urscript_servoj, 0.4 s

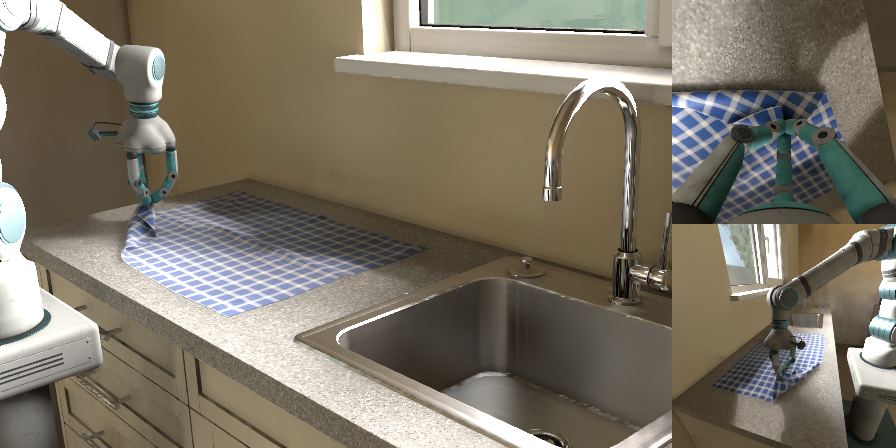R joints -38 3 20 93 8 59 4, 462 301 68, 0 14 -99, 86 50 7, 0, tips 0 -6 179, 5 6 180, -12 7 177. Camera -367 -1386 538, 60 75 -29, 77 -63 -5
servoj([-0.6642, 0.0518, 0.3568, 1.6154, 0.1334, 1.0351, 0.0747])
rq_move(255)
set_thumb([0.000, -0.006, 0.179])
set_index([0.005, 0.006, 0.180])
set_middle([-0.012, 0.007, 0.177])

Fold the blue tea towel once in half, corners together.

servoj([-0.4335, 0.0751, 0.3519, 1.5729, 0.2472, 1.0542, -0.2014])
rq_move(216)
set_thumb([0.000, 0.020, 0.161])
set_index([-0.029, -0.017, 0.149])
set_middle([0.017, -0.009, 0.154])
